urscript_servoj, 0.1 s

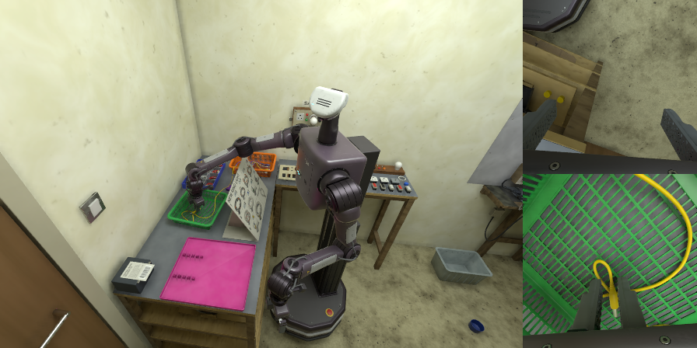R joints 73 21 -88 38 -71 -17 78, 643 -278 836, 12 -17 -98, -44 88 -20, 16. L joints -17 0 20 120 25 -105 -43, 324 369 840, 0 0 -100, 0 100 0, 110. Torso joints 776. Base. Camera 469 775 1818, -16 -79 -59, -98 19 0
servoj([1.2758, 0.3738, -1.5399, 0.6684, -1.2342, -0.3046, 1.3647]) # right
rq_move(218) # right
servoj([-0.3016, 0.0067, 0.3448, 2.0899, 0.4353, -1.8291, -0.7509]) # left
rq_move(0) # left
set_torso([0.776])
set_base([0.000, 0.000, 0.0000])

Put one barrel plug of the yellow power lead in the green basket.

servoj([1.3238, 0.4286, -1.5072, 0.7756, -1.3120, -0.3304, 1.4160]) # right
servoj([-0.3024, 0.0061, 0.3451, 2.0908, 0.4354, -1.8289, -0.7513]) # left
set_base([0.000, 0.000, -0.0003])
